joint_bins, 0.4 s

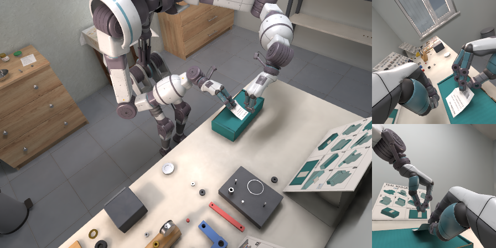R joints 14 13 -42 127 -67 -68 86, 567 -37 114, 80 2 -60, 53 -51 68, 0, tips 21 50 152, 30 63 155, 6 65 153. L joints 91 38 -81 98 104 -53 -42, 664 -27 143, 0 -14 -99, 2 99 -14, 0, tips 20 -54 152, 29 -64 155, 6 -61 152. Torso joints 510. Base. Camera 946 -709 907, -47 44 -77, 76 64 -10

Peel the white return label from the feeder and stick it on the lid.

124 129 127 125 124 130 134 0 128 128 128 128 128 128 128 128 128 127 129 128 130 127 129 129 0 128 128 128 128 128 128 128 128 128 128 128 128 128
